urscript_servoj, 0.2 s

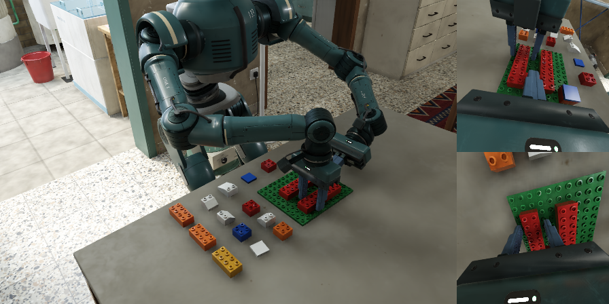R joints 69 23 -72 74 -111 94 138, 545 -128 26, 0 0 -100, -100 2 0, 44. L joints 58 26 -74 73 -54 47 -77, 516 -43 40, -1 -92 -40, -100 1 -1, 0. Torso joints 341. Base. Camera 952 -687 626, -66 50 -56, 63 78 -4
servoj([1.2128, 0.4050, -1.2499, 1.2866, -1.9367, 1.6372, 2.4085]) # right
rq_move(152) # right
servoj([1.0095, 0.4456, -1.2834, 1.2781, -0.9481, 0.8123, -1.3427]) # left
rq_move(255) # left
set_torso([0.341])
set_base([0.000, 0.000, 0.0000])

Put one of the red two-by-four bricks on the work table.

servoj([1.2137, 0.4011, -1.2506, 1.2748, -1.9377, 1.6338, 2.4013]) # right
rq_move(241) # right
servoj([1.0067, 0.4399, -1.2989, 1.2623, -0.9617, 0.8133, -1.3400]) # left
